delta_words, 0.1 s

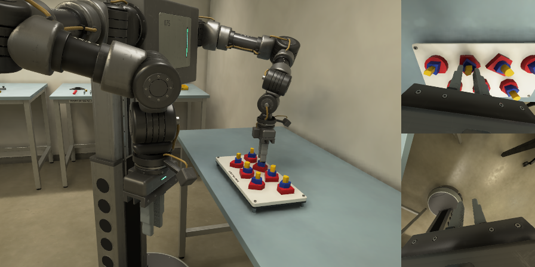R -78 351 493, 0 100 0, -44 0 -90, 20. L 252 419 1039, 0 100 1, 4 1 -100, 24. Base. Camera 1357, 1 31 95, 100 -4 0

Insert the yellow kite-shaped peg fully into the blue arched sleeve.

R right 0 L left 1 up 23 B500500500
